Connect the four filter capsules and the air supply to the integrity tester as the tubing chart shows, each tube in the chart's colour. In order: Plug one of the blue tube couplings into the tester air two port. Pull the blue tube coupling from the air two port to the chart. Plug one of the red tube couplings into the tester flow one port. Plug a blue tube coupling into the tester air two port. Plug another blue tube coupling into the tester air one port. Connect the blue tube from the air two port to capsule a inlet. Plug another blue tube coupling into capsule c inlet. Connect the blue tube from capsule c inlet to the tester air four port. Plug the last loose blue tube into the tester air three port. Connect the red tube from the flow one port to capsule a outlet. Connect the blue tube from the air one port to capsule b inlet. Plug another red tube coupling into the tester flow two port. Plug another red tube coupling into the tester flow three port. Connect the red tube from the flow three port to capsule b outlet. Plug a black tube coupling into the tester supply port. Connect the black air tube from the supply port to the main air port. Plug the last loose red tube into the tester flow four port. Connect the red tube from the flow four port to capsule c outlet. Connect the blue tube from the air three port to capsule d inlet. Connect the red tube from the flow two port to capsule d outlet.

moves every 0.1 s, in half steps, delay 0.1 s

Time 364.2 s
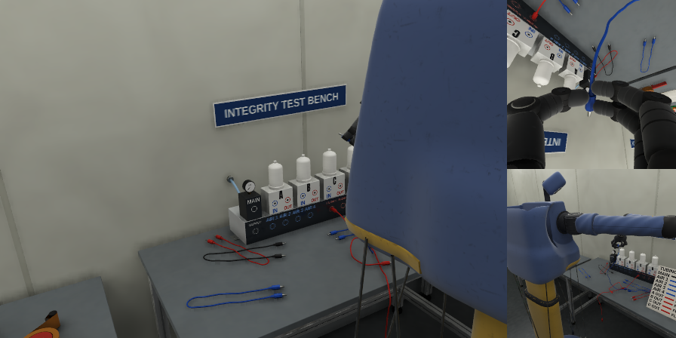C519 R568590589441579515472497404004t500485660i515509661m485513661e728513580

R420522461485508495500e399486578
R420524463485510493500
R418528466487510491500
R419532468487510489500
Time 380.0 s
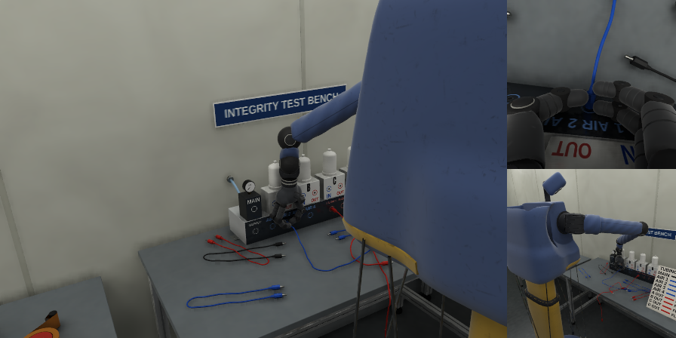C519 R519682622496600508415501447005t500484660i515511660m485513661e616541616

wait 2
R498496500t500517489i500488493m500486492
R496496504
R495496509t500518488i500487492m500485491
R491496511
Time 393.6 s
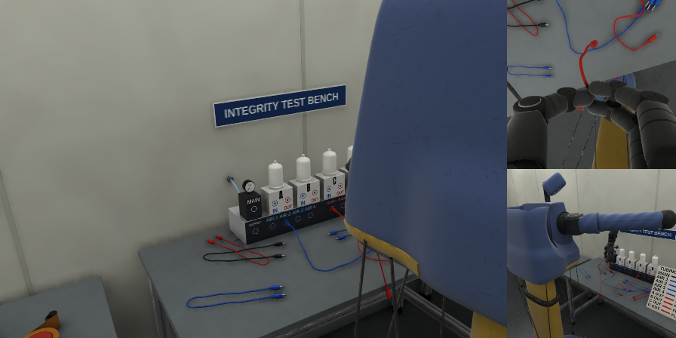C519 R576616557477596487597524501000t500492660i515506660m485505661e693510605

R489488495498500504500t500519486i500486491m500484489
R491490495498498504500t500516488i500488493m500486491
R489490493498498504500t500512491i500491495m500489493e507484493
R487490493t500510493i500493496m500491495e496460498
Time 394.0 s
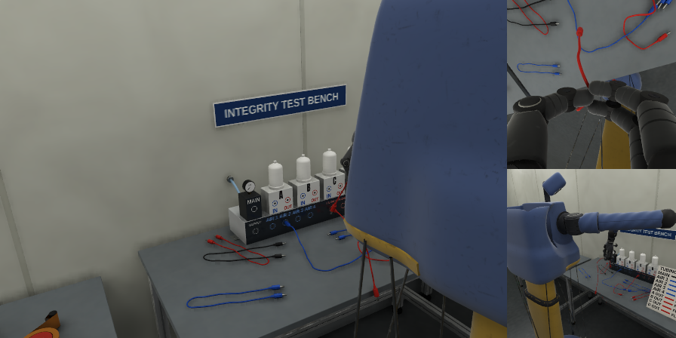C519 R573614557473595486596527501000t500491660i515506660m485505661e693510605

R487490493500500504500m500491494e494440497
R489488495e493436495
R492488497498500502500t500511492i500492495m500490494e491434493
R487490491498498502500e478424496
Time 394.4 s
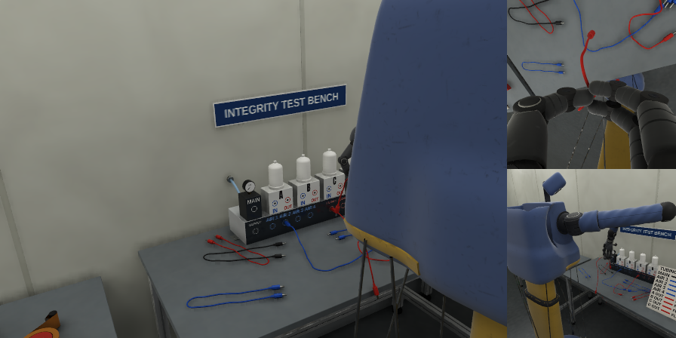C519 R570612556471595486596529501000t500491660i515506660m485505661e690498605

R485490489498498504500e465408493
R487490493e465400491
R496486502500502502500t500514490i500490494m500488492e472400483
R490480503500502504500t500516488i500488493m500486491e486424481
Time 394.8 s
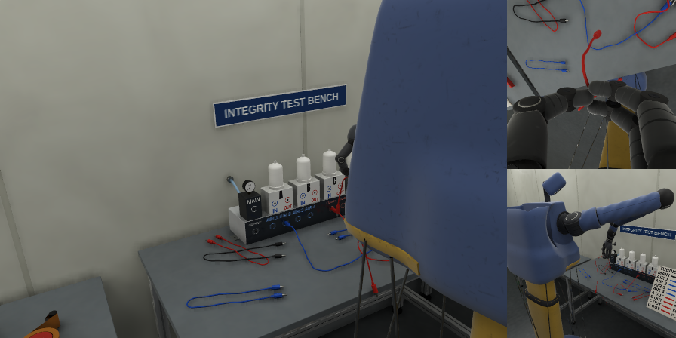C519 R568611555470594484595531501000t500491660i515506660m485505661e681479605

R480474498499502508500e500460484
R482480496499500506500t500513491i500491495m500489493e505488491
R492488497t500510493i500493496m500491494e512500497
Re514508499
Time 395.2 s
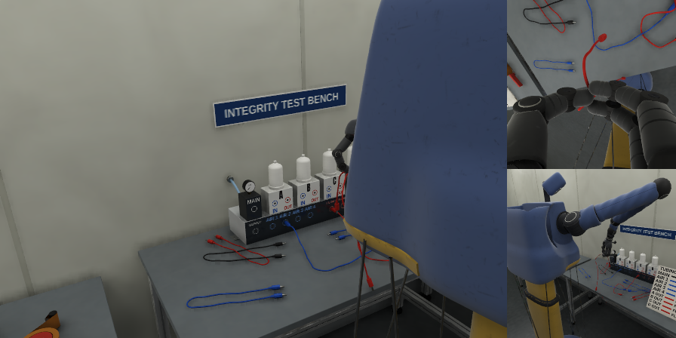C519 R565607555466593484594534500000t500491660i515506660m485505661e677467602

hold
hold
hold
hold
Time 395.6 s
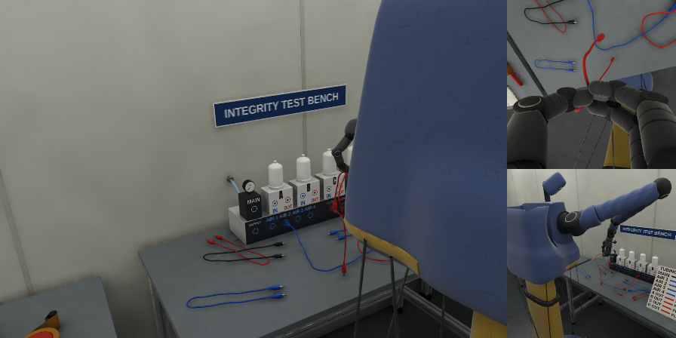C519 R565606555466593484594535500000t500491660i515506660m485505661e678467602

hold
hold
hold
hold
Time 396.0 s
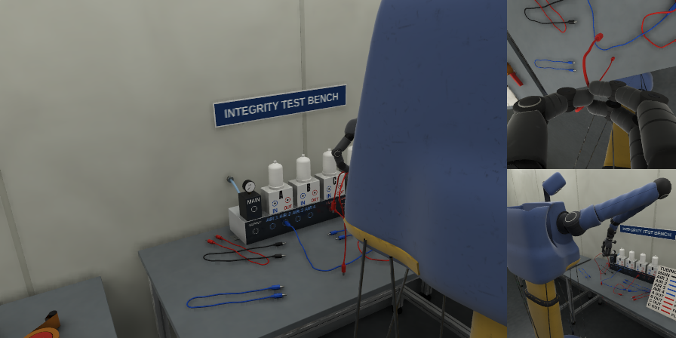C519 R565606555466593484594535500000t500491660i515506660m485505661e678467602

hold
R480504478500496498500
R460512458497494494500e426514529
R441520445497492492500e389516537
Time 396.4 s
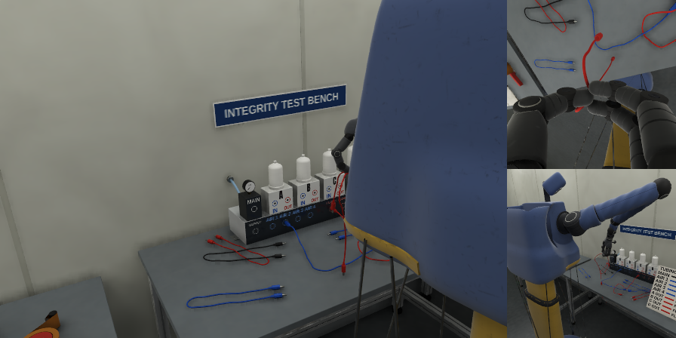C519 R564607554466593483594534501000t500491660i515506660m485505661e674466603

R432524440497490492500
R430528436499488490500t500511492i500492495m500490494e365528535
R434530436499490490500t500513490i500490494m500488492e381564533
R434534436499490490500t500513491i500491495m500489493e389592533
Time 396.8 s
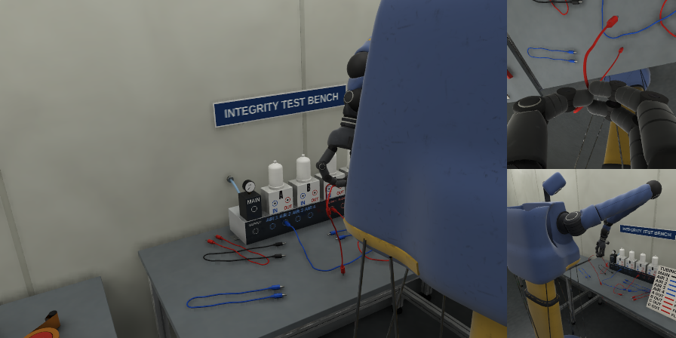C519 R551612543474595480596528507000t500491660i515506660m485505661e645469611

R432538440501490490500t500511493i500493496m500491494e382606525
R430544440503488488500e377618520
R428550441505488485500e372626510
R428556441507490485500t500512491i500491495m500489493e369634496
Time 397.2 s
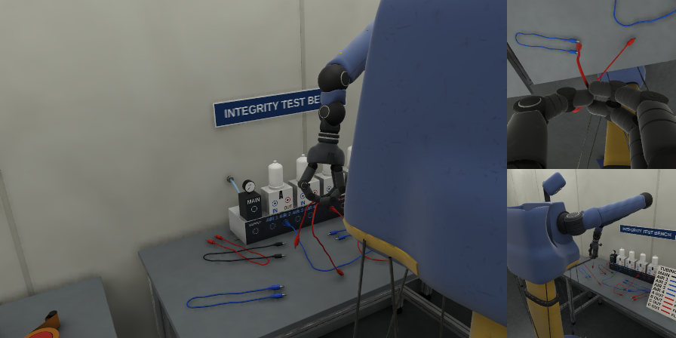C519 R535622529486597479597518516000t500491660i515506660m485505661e610496616

R428560445509490485500t500514490i500490494m500487492
R435564448511490485500t500516488i500488493m500486491
R437568452511488485500t500518487i500487492m500485490
R442574455507488489500t500519485i500485491m500483489e408620462
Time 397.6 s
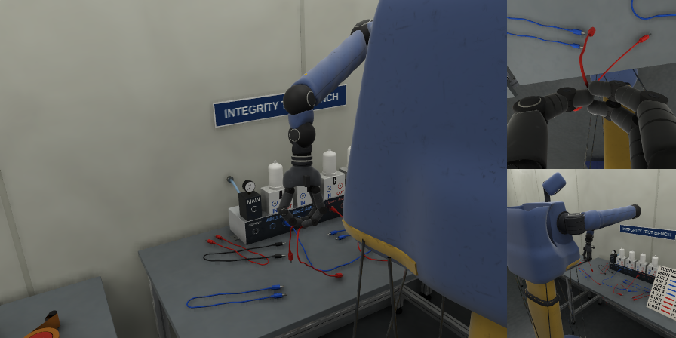C519 R522634520497598483597507523000t500491660i515505660m485505661e586509612

R446578463505488493500t500520484i500485490m500483488e435622468
R453588468504490498500e440596466
R451590470504490502500
R453588470502488502500
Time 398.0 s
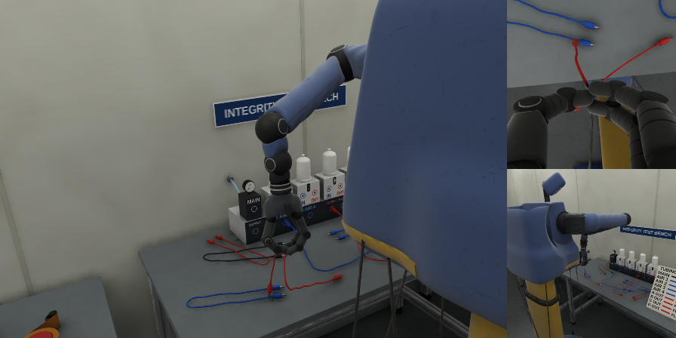C519 R511651512506599486595499532000t500492660i515505660m485504661e567529603

R459590472500488502500
R464590477500490502500
R470592483502490502500
R474580484502490504500
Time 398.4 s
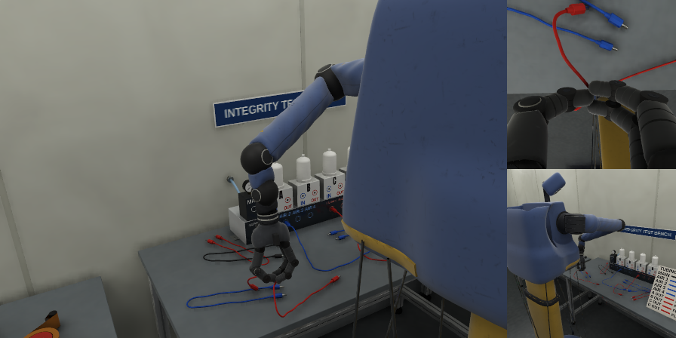C519 R502670507507599487592499539000t500492660i515505660m485504661e557543595

R481560488500494504500
R489536493500496502500
hold
Rt500519486i500486491m500484489
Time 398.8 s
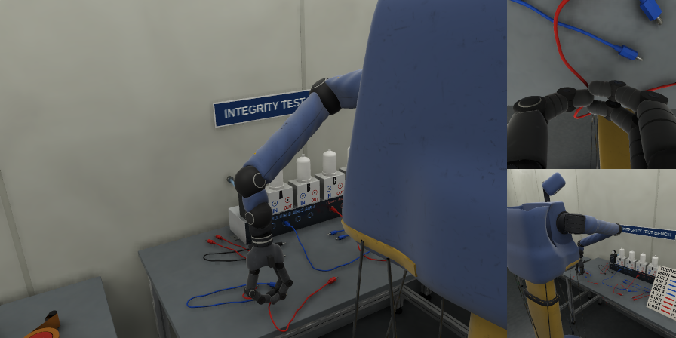C519 R498684505507599487590499544000t500492660i515505660m485504661e553552590

Rt500516488i500488493m500486491
Rt500513491i500491495m500489493
R498500498t500511493i500493496m500491494
R498514496e498504496
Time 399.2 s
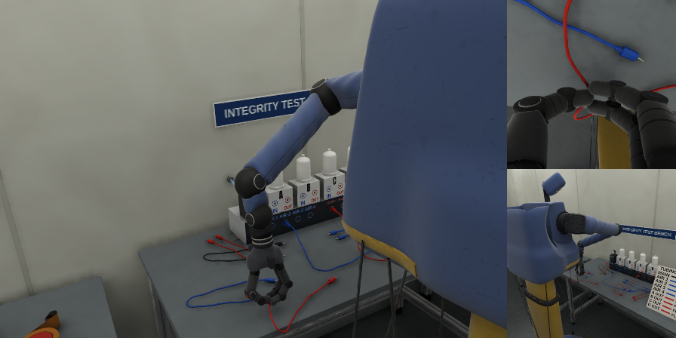C519 R498684505507599488590500545000t500491660i515505660m485504661e553552590

R498530496
R496538496
R495538494
R498526496
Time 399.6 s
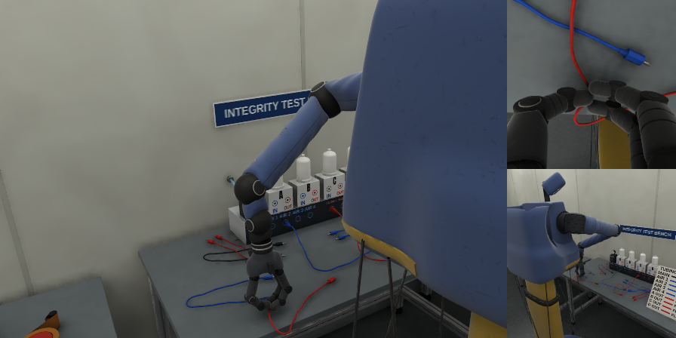C519 R498689505507599488590499545000t500491660i515505660m485505662e552554588

R500510496
hold
hold
hold
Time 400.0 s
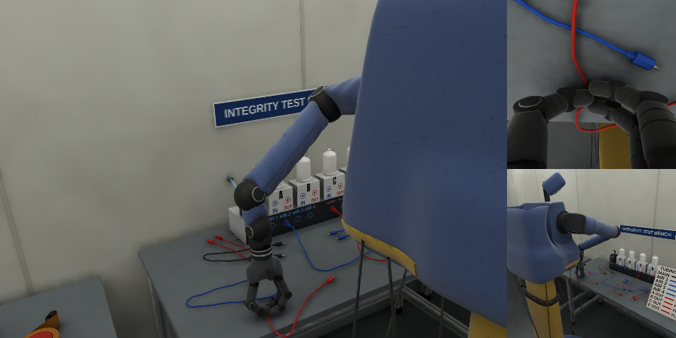C519 R497693504507599488590499545000t500491660i515505660m485505662e552557587

R500496498t500510493i500493496m500491494
R500492498t500500501i500504504m500503503
R500488498t500476514i500526514m500525512
R500486498t500458516i500539515m500538514
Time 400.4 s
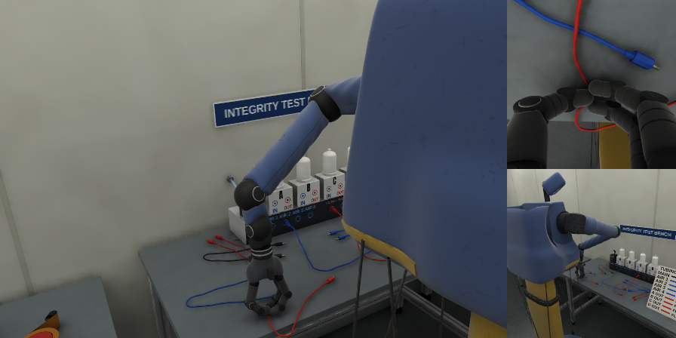C519 R497692504507599488590500545000t500491661i515506661m485505662e552557587

R500488498t500460512i500538513m500543512
R502496498t500466506i500539508
R500500496t500476501i500532504m500515502
R500502496t500484498i500530502
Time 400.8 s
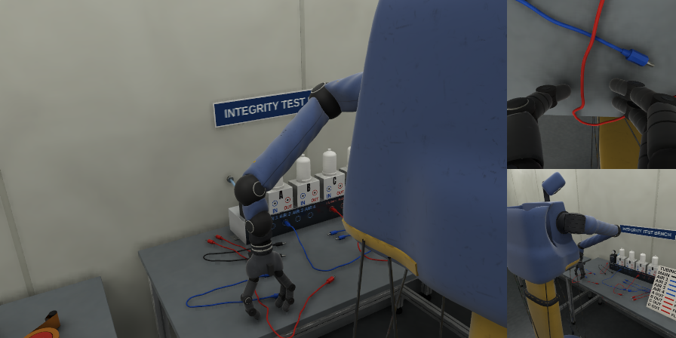C519 R497689504506599488590500544068t500453676i515539676m485548677e552554588

R502494498t500493500i500503501m500494500
R504482500t500513501i500481499m500483498
R502466498t500527500i500466496m500475497
R500456496i500476497m500483498
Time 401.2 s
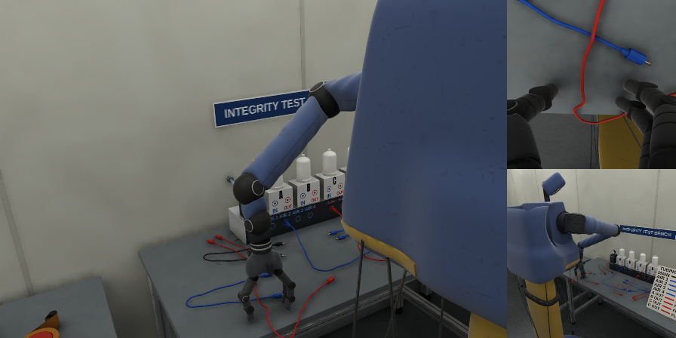C519 R497687505507599488590499545086t500440676i515552678m485546678e552553588

R500456496t500495500i500513501m500515502
R498462498t500485501
R500476496i500519502
Rm500508500
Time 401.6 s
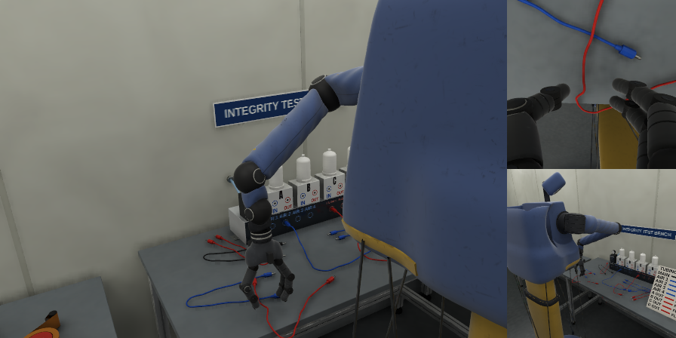C519 R497679504506599488590500545072t500451677i515546678m485545678e552548590

hold
hold
R498498518500482500500t500504500i500496500m500496500
R496496541500462500500t500511492i500488491m500488491
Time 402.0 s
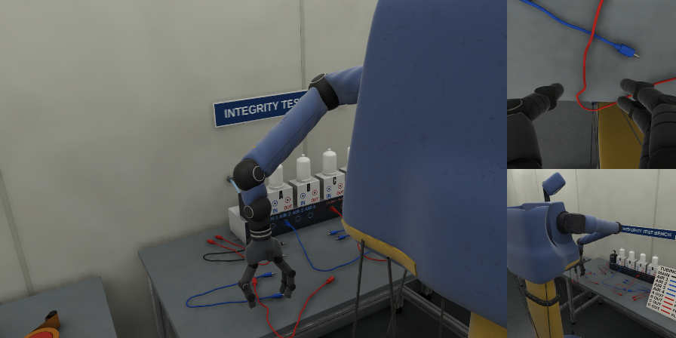C519 R497678504507599488590500545084t500446677i515552678m485553678e552547590

R494494565500442500500t500512490i500488490
R495496579500428500500t500511487i500487484m500487484e491442507
R494494589500418500500t500512488i500489489m500489489
R493494591500416500500i500489493m500489492
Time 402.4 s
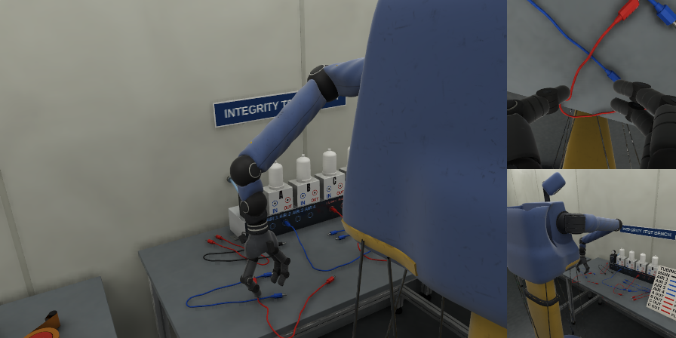C519 R497677517511599491566500575058t500459667i515538667m485539668e551539592

R493494591500416500500t500506495i500490497m500490497
R494492589500416500500t500503499i500494499m500494499
R494492585502420502500t500503500i500494500m500494500
R497494575502430500500t500506501m500496500
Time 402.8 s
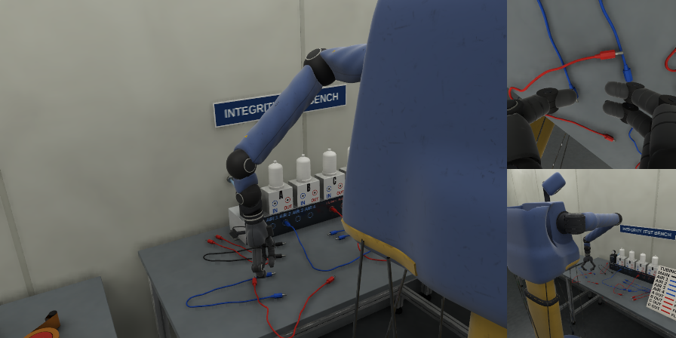C519 R495677537514599498511500599036t500468658i515526660m485527660e549526592

R497496557500448500500t500503500i500500499m500500499
R498494540500464500500t500506498i500497498m500497498
R500496518502480500500t500502500i500499500m500499500
Rt500503498i500497499m500497499
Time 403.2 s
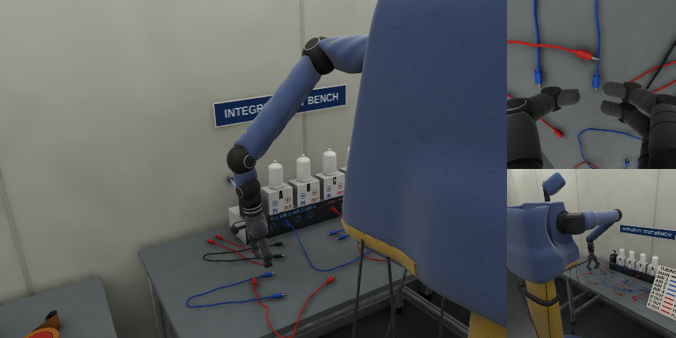C519 R495676550514599503471501596028t500473658i515524659m485524659e549518592

Rt500508497i500492498m500492498
Rt500502500i500499500m500499500
Rt500499502i500502501m500502501
hold
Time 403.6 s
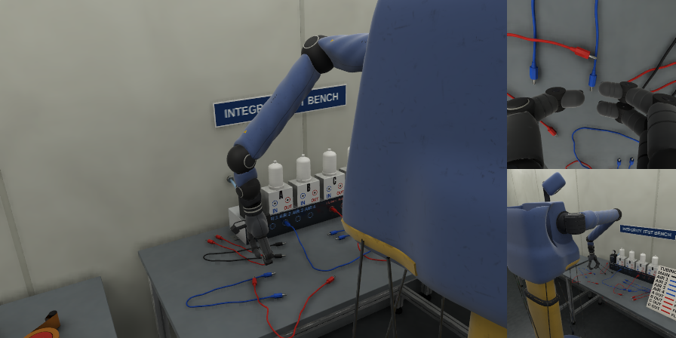C519 R495676551514599505468500595016t500480656i515518658m485518658e548517592

Ri500503501
hold
hold
hold
hold
R500498498
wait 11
R500520498
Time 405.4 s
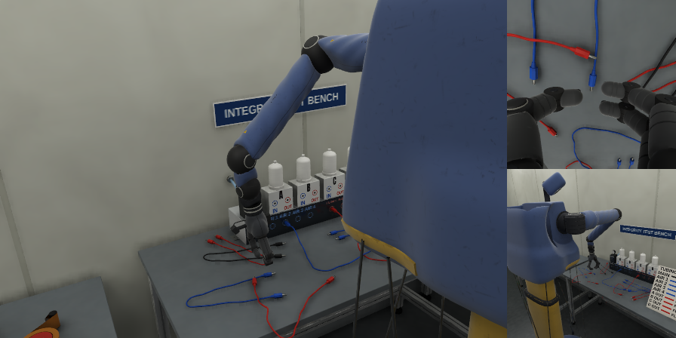C519 R495676551514599505468500595024t500476659i515522660m485522660e548517592

R498544500500502500500
R498560500
R498560502
R500550500
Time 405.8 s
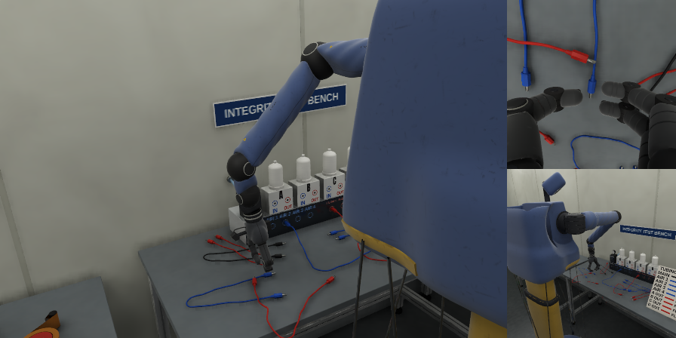C519 R494684551514599504469500595024t500476659i515522660m485522660e547524591

R500538498
R500522498
R502514496
R500506498
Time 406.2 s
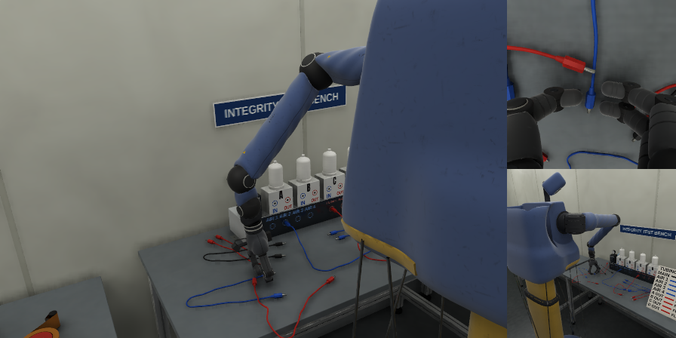C519 R494693551514599504469500595024t500476659i515522660m485522660e546531589

hold
hold
Ri500501502
Rt500505500i500497502m500496501
Rt500506500i500496501
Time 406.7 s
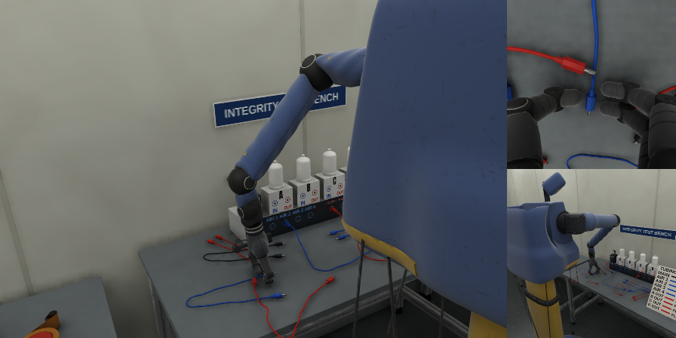C519 R494693551513599505469500595023t500476659i515522659m485522660e546531589

Ri500496501m500495500
Rt500503500i500496501m500495500
Rt500503500i500496501m500495500
Rt500503500i500496501m500495500
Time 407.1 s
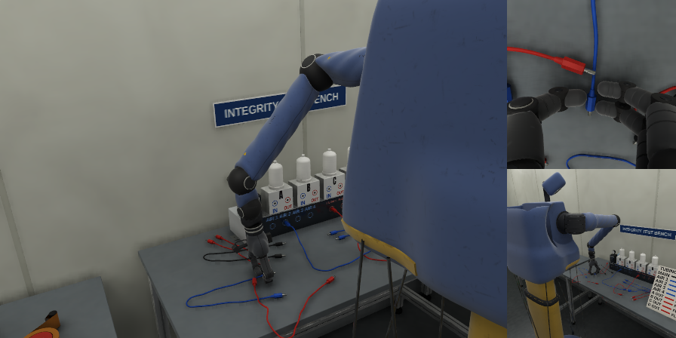C519 R494694551513599505469500595012t500482659i515516659m485516660e546531589

Rt500499500i500496501m500499500
Ri500496501
Ri500496501
Ri500496501
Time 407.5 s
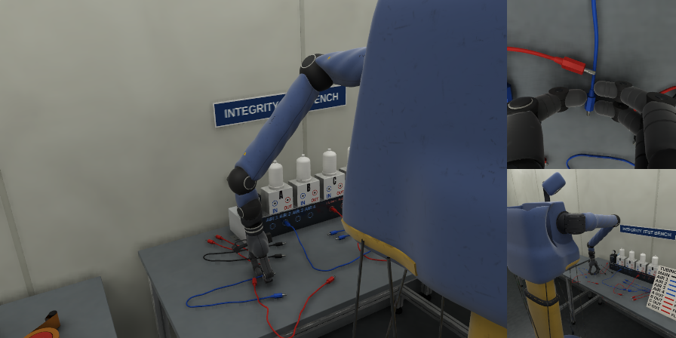C519 R494693551513599505469500595009t500481659i515511659m485515660e546531589

Rt500504498i500499499m500497498
Rt500512494i500494496m500491495
Rt500518489i500488493m500485492
Rt500519488i500486492m500484491
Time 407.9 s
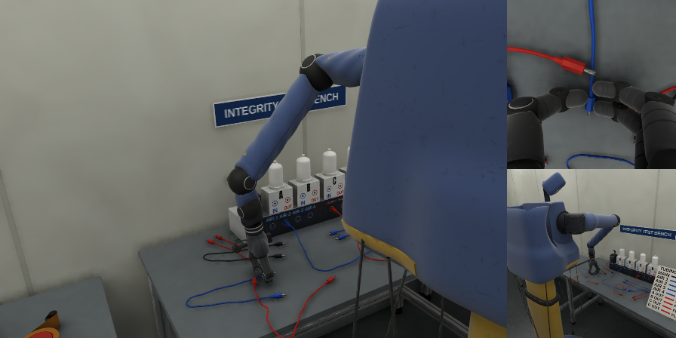C519 R494694551514599505469500595005t500484658i515510659m485513659e546531589

hold
Rt500515491i500488494m500487493
Rt500513493i500490496m500488495
hold
Rt500514492i500489495m500487494
